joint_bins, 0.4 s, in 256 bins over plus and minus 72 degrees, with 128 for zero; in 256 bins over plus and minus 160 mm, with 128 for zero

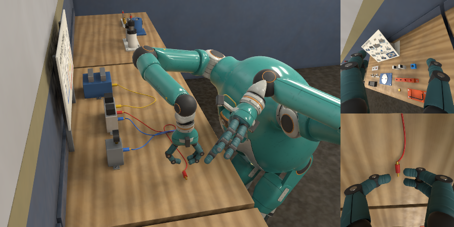R joints 132 34 -88 104 105 -78 -66, 401 59 57, -1 -1 -100, -95 32 0, 24, tips 0 -21 129, 12 20 130, -12 20 130. L joints 28 113 38 128 -107 84 -74, 501 361 331, 83 25 -51, -23 -67 -71, 126, tips 0 75 145, 12 -74 147, -12 -74 147. Torso joints 369. Base. Camera 934 906 859, -42 -75 -51, -87 49 0

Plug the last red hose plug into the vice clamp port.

128 125 128 126 128 128 128 49 128 128 128 128 128 128 128 128 128 128 128 128 128 128 128 128 255 128 128 128 128 128 128 128 128 128 128 128 128 128
